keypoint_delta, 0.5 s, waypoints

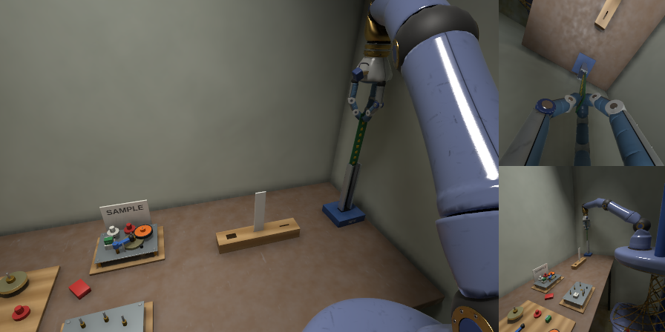R 313 243 708, 1 100 -5, -28 5 96, 0, tips 0 -10 147, 6 4 146, -6 4 146. Base. Camera 586, 1 50 87, 100 -2 0

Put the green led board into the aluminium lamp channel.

R500511503498500502501500493t500512494i488488491m512492492
